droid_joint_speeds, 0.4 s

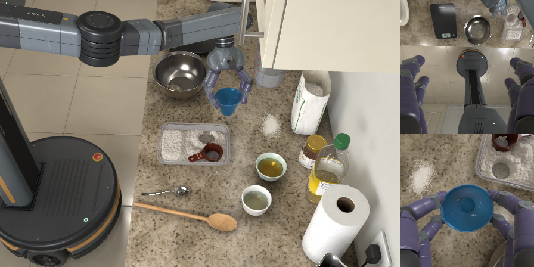R joints 81 5 -100 41 -112 87 25, 756 -86 980, 12 -43 -89, -97 -26 0, 67, tips 22 -44 175, 22 43 176, -22 38 175, -22 -38 176. L joints 110 40 -77 90 -73 115 -35, 525 103 1441, 0 0 -100, 0 -100 0, 151, tips 22 88 176, 22 -88 176, -22 -88 176, -22 88 176. Torso joints 799. Camera 658 -1084 2087, 1 61 -79, 100 2 2

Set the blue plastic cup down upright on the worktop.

[-0.02, 0.02, 0.03, -0.02, 0.03, -0.03, -0.04, 0.65, 0.000, 0.000, 0.000, 0.000, 0.000, 0.000, 0.000, 0.000, 0.000, 0.000, 0.000, 0.000, 0.00, 0.00, 0.00, 0.00, 0.00, 0.00, 0.00, 0.00, 0.000, 0.000, 0.000, 0.000, 0.000, 0.000, 0.000, 0.000, 0.000, 0.000, 0.000, 0.000, 0.000]
